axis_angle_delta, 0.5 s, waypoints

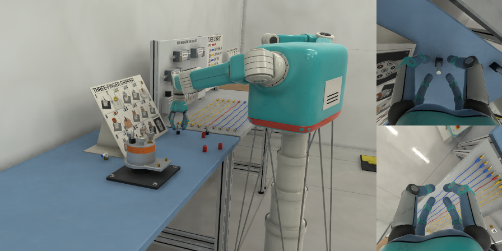R 315 -359 227, 0 0 -100, 97 23 0, 26, tips 0 -20 123, 20 0 123, 0 20 123, -20 0 123. L 553 46 38, 0 0 -100, 0 -100 0, 45, tips 0 29 123, 29 0 123, 0 -29 123, -29 0 123. Base. Camera -556 1462 536, 57 -77 -26, -80 -60 3

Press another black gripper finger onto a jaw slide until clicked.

right gripper: 2.7; thumb: 0.0 0.0 0.0; index: 0.1 0.0 0.1; middle: 0.0 0.0 0.0; ring: 0.0 0.0 0.0
left position: 0.0 0.0 0.0; rotation: -0.80 -0.54 0.25 0.3; gripper: 2.7; thumb: 0.0 -0.9 0.0; index: -0.9 0.0 0.0; middle: 0.0 0.9 0.0; ring: 0.9 0.0 0.0
base: 0.0 0.0 0.0
